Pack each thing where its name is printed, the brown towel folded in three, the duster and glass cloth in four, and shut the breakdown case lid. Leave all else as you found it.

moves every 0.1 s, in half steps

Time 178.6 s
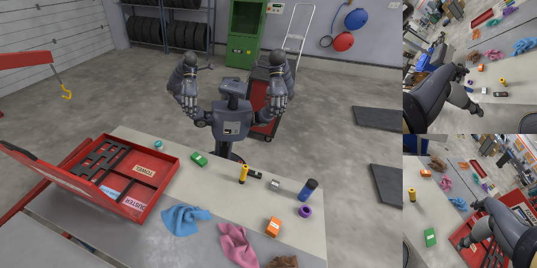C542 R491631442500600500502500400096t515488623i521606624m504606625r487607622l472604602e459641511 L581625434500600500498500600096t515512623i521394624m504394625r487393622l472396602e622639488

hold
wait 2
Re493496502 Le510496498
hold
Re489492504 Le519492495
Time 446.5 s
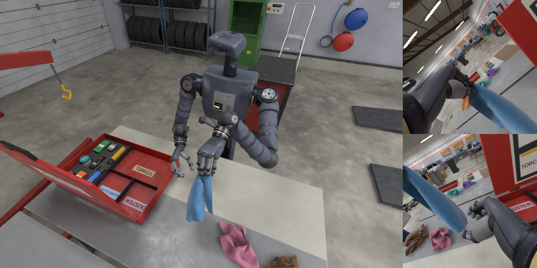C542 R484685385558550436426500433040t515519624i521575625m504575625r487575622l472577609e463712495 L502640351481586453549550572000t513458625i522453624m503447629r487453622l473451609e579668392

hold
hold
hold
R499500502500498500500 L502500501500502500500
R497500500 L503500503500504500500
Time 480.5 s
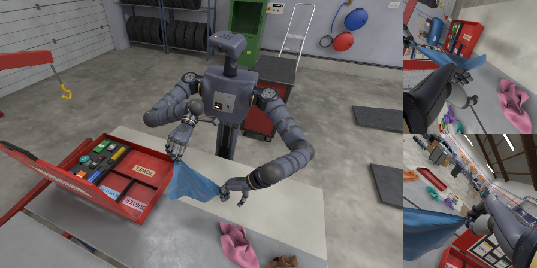C542 R479641367473587459475453415000t515545623i521558626m504553624r487550622l472553609e437651443 L534677344488594468579490440040t515480624i521425626m504426625r487425622l473423609e613654389

L503502500
hold
hold
hold
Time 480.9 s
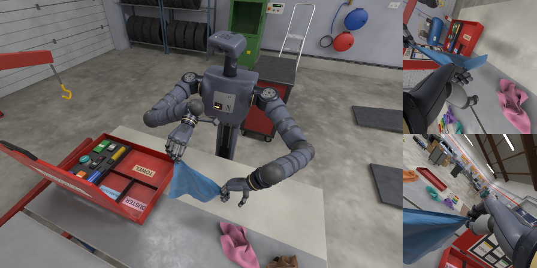C542 R479641367473587459475453415000t515545623i521558626m504553624r487551622l472553609e437651443 L535677344488594468579490440040t515480624i521425626m504426625r487425622l473423609e613654389

hold
Li499501499
Lm500501501
hold
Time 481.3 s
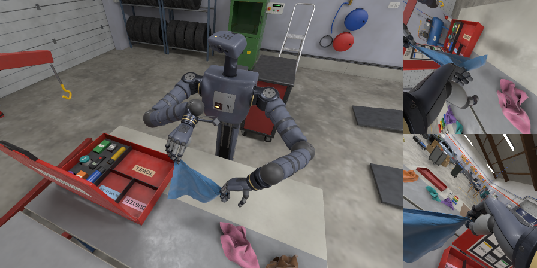C542 R479641367473587459475453415000t515545623i521558626m504553624r487550622l472553609e437651443 L535677344488594468579490440040t515480624i521426625m504426625r487425622l473423609e613654389

hold
hold
Li500500501
hold
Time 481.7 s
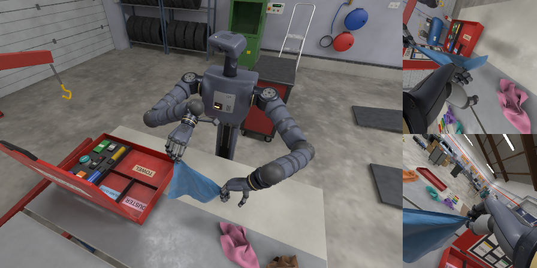C542 R479641367473587459475453415000t515545623i521558626m504553624r487550622l472553609e437651443 L535677344488594468579490440040t515480624i521426625m504426626r487425622l473423609e613654389

Lm501500499
L499498502503498503500i500501500
L497496503506496505500
L496496505509490508500e509502505
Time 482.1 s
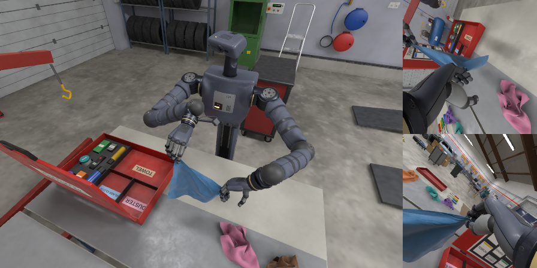C542 R479641367473587459475453415000t515545623i521558626m504553624r487550622l472553609e437651443 L534677344487594470580492441040t515480624i521425626m504426625r487425622l473423609e613654389

L495494506512484510500
L492492509517482514500i500501500
L492492509519480518500
L492492509519478518500
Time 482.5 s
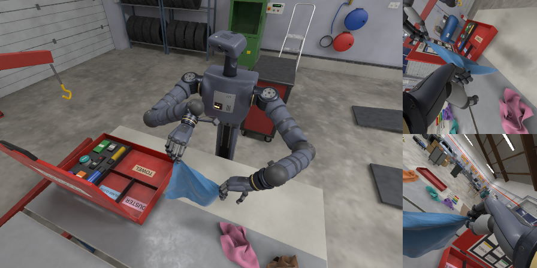C542 R479641367473587459475453415000t515545623i521558626m504553624r487550622l472553609e437651444 L532675346480596480587508452039t515480624i521426626m505426625r487425622l473423609e616656391

L494492511520476516500
L497492510520478516500i500499500m499500500
L498494509520478516500
L498494509520478516500
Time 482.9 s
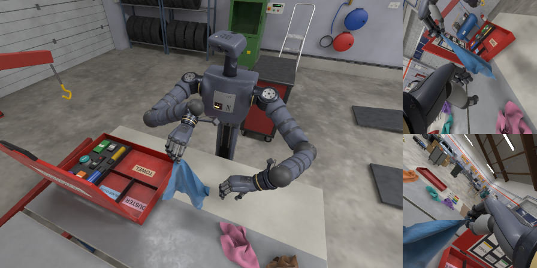C542 R479641367473587459475453415000t515545623i521558626m504553624r487551622l472553609e437651444 L531674348471595490592525470039t515481624i521426626m504426625r487425622l473423609e620659394

L501494508519478518500
L502494507519478518500
L504496508520478516500e531508520
L502496510520478516500
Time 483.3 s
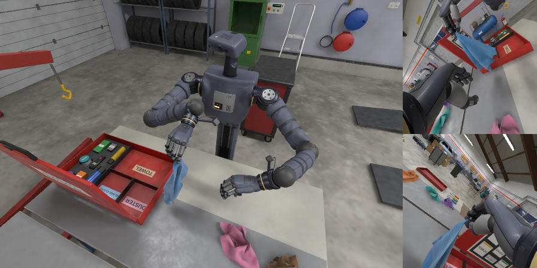C542 R479641367473587459475453415000t515545623i521558626m504553624r487550622l472553609e437651444 L531672350460592498591540491040t515481624i521425626m504426625r487425622l473423609e626662398

L504496508520478516500
L502496507519478518500
L501496508519478518500
L501496508520478516500
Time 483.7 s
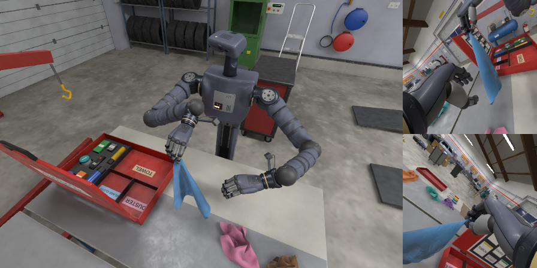C542 R479641367473587459475453415000t515545623i521558626m504553624r487550622l472553609e437651444 L531671352448586504585551513040t515481624i521425626m504426625r487425622l473423609e632665402

L499494507520478516500
L498492506520476516500
L498492506520478516500
L497494507519478518500
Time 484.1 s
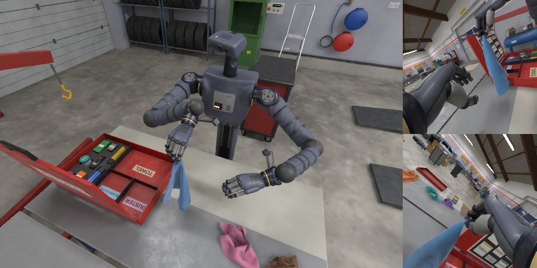C542 R479641367473587459475453415000t515545623i521558626m504553624r487550622l472553609e437651444 L530670354439579507576556533040t515481624i521425626m504426625r487425622l473423609e637666407

L495494506519478518500
L495492506519478515500
L495492506519478515500
L495494506520476516500
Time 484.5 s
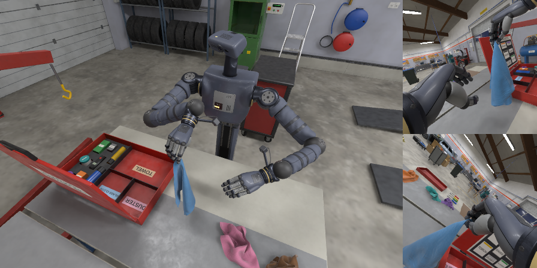C542 R479641367473587459475453415000t515545623i521558626m504553624r487550622l472553609e437651444 L529667355427568506559559555040t515481624i521425626m504426625r487425622l473423609e641666410

L495494506520476516500
L495492506520478516500
L494492508520480516500
L492492509520480516500e500524513
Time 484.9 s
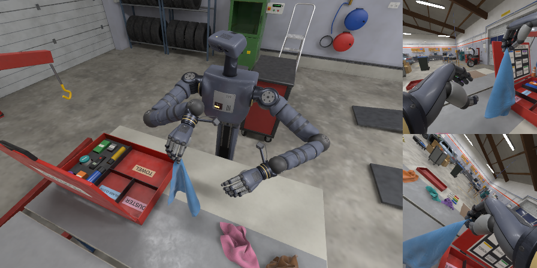C542 R479641367473587459475453415000t515545623i521558626m504553624r487550622l472553609e437651444 L528666356420560503544556571040t515481624i521425626m504426625r487425622l473423609e645662412

L492492509522478518500
L495490503521476519500
L496488499519476518500
L496488499520476516500
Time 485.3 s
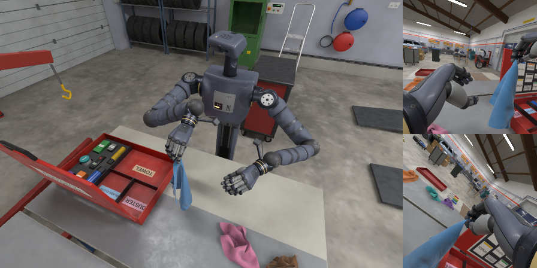C542 R479641367473587459475453415000t515545623i521558626m504553624r487550622l472553609e437651443 L526663357412547496521547586040t515481624i521425626m504426625r487425622l473423609e640678418

L496488499520476516500
L496488499520478516500
L494488498520478516500
L494486498520478516500
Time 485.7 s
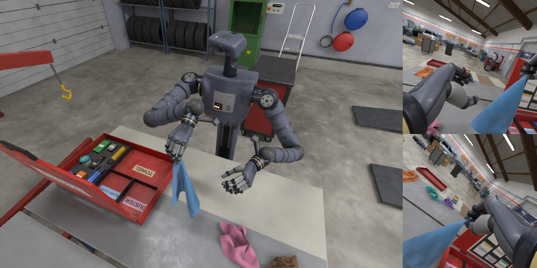C542 R479641367473587459475453415000t515545623i521558626m504553624r487550622l472553609e437651443 L525660356408537487500534594040t515481624i521425626m504426625r487425622l473423609e628693423

L494486498520478516500
L494486498519478515500
L493488499519476515500
L494486501519476518500
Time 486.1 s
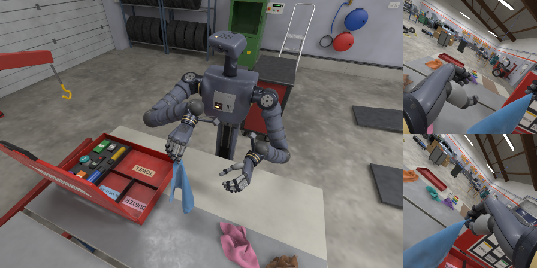C542 R479641367473587459475453415000t515545623i521558626m504553624r487550622l472553609e437651443 L524657355407528476481519596040t515481624i521425626m504426625r487425622l473423609e613702426

L494486501519478518500
L494488501517482514500e442514502
L496490499514484511500e453508498
L496492499509488508500e464504500
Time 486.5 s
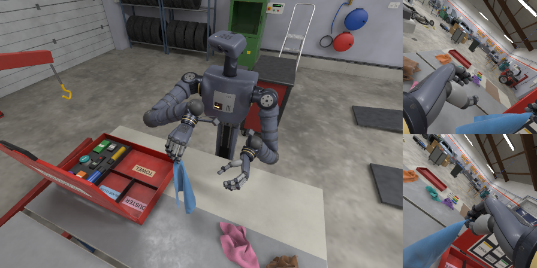C542 R479641367473587459475453415000t515545623i521558626m504553624r487550622l472553609e437651443 L523654355408522466467505594040t515481624i521425626m504426625r487425622l473423609e600706428

L497494500506494505500
hold
hold
hold
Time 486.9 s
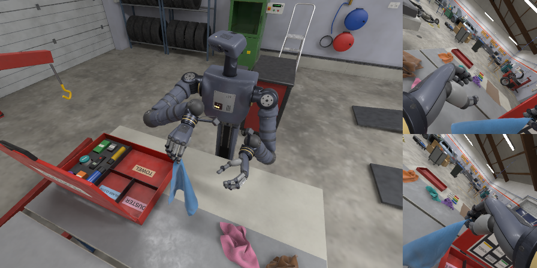C542 R479641367473587459475453415000t515545623i521558626m504553624r487550622l472553609e437651443 L523653355409521463463500593040t515481624i521425626m504426625r487425622l473423609e597706428

hold
hold
hold
hold
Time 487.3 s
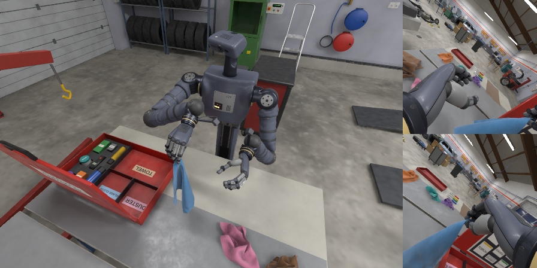C542 R479641367473587459475453415000t515545623i521558626m504553624r487550622l472553609e437651444 L523653355409521464463500593040t515481624i521425626m504426625r487425622l473423609e597706428

hold
hold
hold
hold
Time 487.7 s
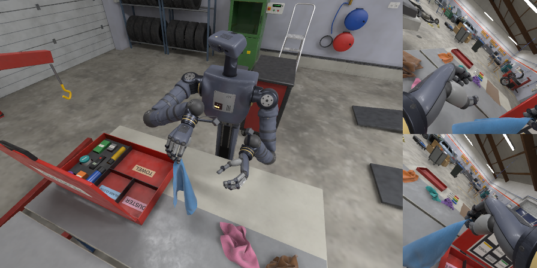C542 R479641367473587459475453415000t515545623i521558626m504553624r487550622l472553609e437651444 L523653355409521464463500593040t515481624i521425626m504426625r487425622l473423609e597706428

hold
hold
hold
hold
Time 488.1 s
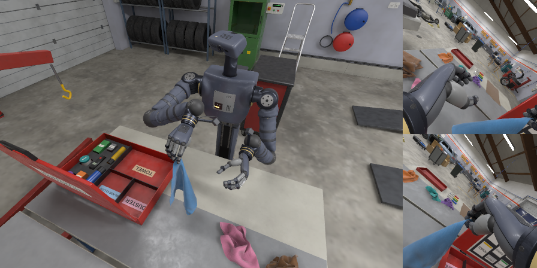C542 R479641367473587459475453415000t515545623i521558626m504553624r487550622l472553609e437651444 L523653355409521464463500593040t515481624i521425626m504426625r487425622l473423609e597706428

L504500498
L508502496
L510502498
L510500498
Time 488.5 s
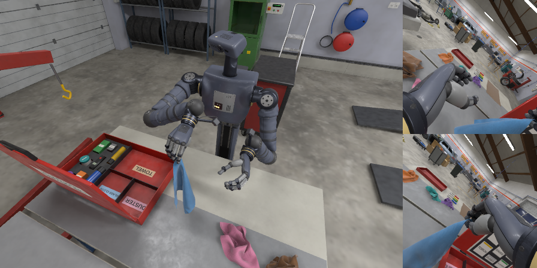C542 R479641367473587459475453415000t515545623i521558626m504553624r487550622l472553609e437651443 L524653354409521464463500593040t515481624i521425626m504426625r487425622l473423609e598706428

L511500496
L511502496
L511502496
L511500496
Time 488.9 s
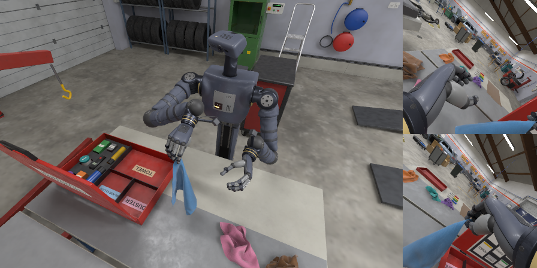C542 R479641367473587459475453415000t515545623i521558626m504553624r487550622l472553609e437651444 L527654353409521464463500593040t515481624i521425626m504426625r487425622l473423609e600706428

L509500495500498500500
L509500495
L511502496
L511502496
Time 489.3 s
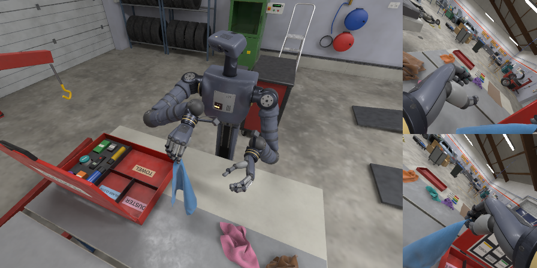C542 R479641367473587459475453415000t515545623i521558626m504553624r487550622l472553609e437651444 L529654352410521463462500592040t515481624i521425626m504426625r487425622l473423609e602706428

L511500496
L511500496
L511502496
L511502496
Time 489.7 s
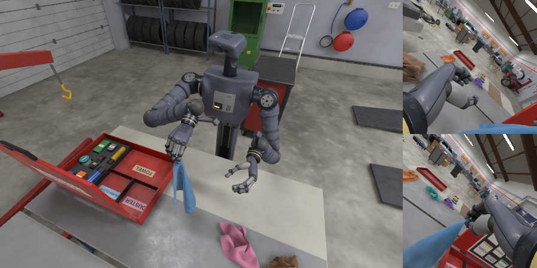C542 R479641367473587459475453415000t515545623i521558626m504553624r487550622l472553609e437651444 L531654351410521463462500592040t515481624i521425626m504426625r487425622l473423609e604706429

L511502496
L511500496
L511500496
L511502496
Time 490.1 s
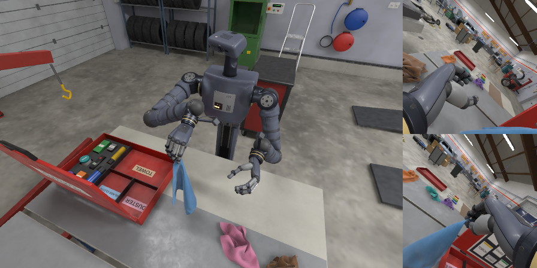C542 R479641367473587459475453415000t515545623i521558626m504553624r487551622l472553609e437651444 L534654350409521463462500592040t515481624i521425626m504426625r487425622l473423609e606705429

L511502496
L510502498
L508502496
L509500495
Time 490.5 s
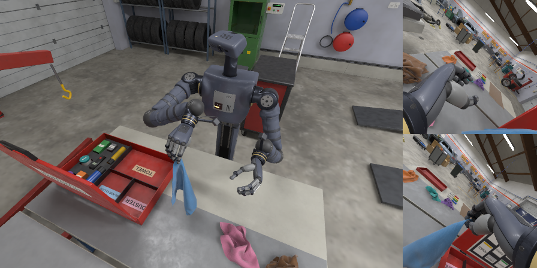C542 R479641367473587459475453415000t515545623i521558626m504553624r487550622l472553609e437651444 L536655349409521463462500592040t515481624i521425626m504426625r487425622l473423609e608705429

L511500496
L511502496
L511502496
L511500496
